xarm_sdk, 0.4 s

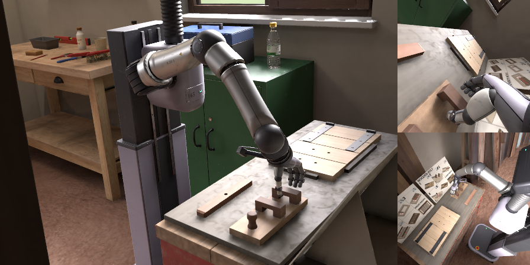R 536 -124 71, 0 0 -100, 1 100 0, 51, tips 12 7 104, 18 71 105, 3 71 105, -10 72 102. Base. Camera 1074 -1046 648, -63 69 -36, 76 65 -7
arm.set_servo_cartesian([535.8, -124.3, 70.9, -179.9, -0.2, 179.6])
arm.set_gripper_position(537)
arm.move_thumb(12.4, 7.3, 104.3)
arm.move_index(17.7, 70.8, 105.4)
arm.move_middle(3.4, 70.8, 105.3)
arm.move_ring(-10.4, 72.0, 102.3)
base.move(0.0, 0.0, 0.0)

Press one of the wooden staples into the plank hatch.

arm.set_servo_cartesian([533.6, -123.4, 62.1, -179.8, -0.1, 179.6])
arm.set_gripper_position(534)
arm.move_thumb(13.1, 7.4, 104.9)
arm.move_index(17.6, 71.2, 105.8)
arm.move_middle(3.4, 70.7, 105.3)
arm.move_ring(-10.5, 71.8, 102.3)
